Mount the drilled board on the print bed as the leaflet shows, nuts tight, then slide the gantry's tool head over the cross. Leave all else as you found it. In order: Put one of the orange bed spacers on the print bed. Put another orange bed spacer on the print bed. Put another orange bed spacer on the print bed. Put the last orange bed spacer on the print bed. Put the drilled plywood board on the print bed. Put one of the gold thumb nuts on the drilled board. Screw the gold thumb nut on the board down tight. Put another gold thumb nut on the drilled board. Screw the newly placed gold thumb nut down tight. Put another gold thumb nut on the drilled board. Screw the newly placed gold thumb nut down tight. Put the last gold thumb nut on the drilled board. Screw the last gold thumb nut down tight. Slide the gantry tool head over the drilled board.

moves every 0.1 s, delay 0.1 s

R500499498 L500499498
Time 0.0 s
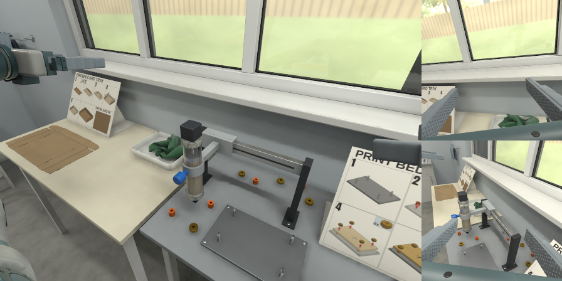C533 R565538311452538579587511548128e653574241 L412529398528518594596501471128e370597321 E529532

E490503
E465510
E431519
L501498499 E400527
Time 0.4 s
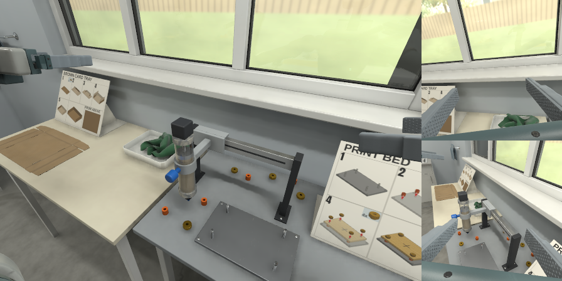C534 R559538316446538575583511554128e651574252 L400529392522518596598501478128e364597311 E525533

E380533
E378534
E393529
E426520
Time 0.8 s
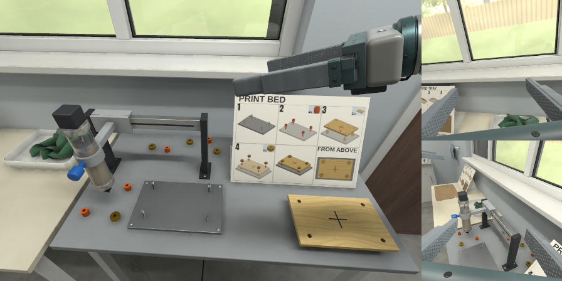C541 R511535335418538542549511587128e622571321 L335526328475518595597501526128e340594240 E497541

hold
hold
hold
hold
